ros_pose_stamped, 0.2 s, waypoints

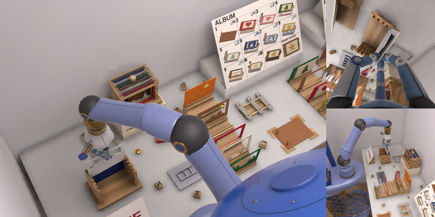R 542 169 208, -2 -1 -100, 99 -11 -2, 0, tips 0 -9 146, 5 3 146, -6 3 146. Base. Camera -142 461 1424, 47 -37 -80, -63 -78 0
pose: {position: {x: 0.5422, y: 0.1686, z: 0.2083}, orientation: {x: -0.743, y: -0.669, z: 0.009, w: 0.004}}
gripper: {position: 0.0000}
thumb: {thumb_x: 0.0000, thumb_y: -0.0095, thumb_z: 0.1458}
index: {index_x: 0.0052, index_y: 0.0035, index_z: 0.1459}
middle: {middle_x: -0.0058, middle_y: 0.0033, middle_z: 0.1457}
base: {forward: 0.0000, left: 0.0000, turn_left: 0.000}

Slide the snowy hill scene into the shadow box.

pose: {position: {x: 0.5425, y: 0.1658, z: 0.2023}, orientation: {x: -0.743, y: -0.669, z: 0.003, w: 0.010}}
thumb: {thumb_x: 0.0000, thumb_y: 0.0018, thumb_z: 0.1399}
index: {index_x: -0.0097, index_y: -0.0055, index_z: 0.1358}
middle: {middle_x: 0.0090, middle_y: -0.0054, middle_z: 0.1358}
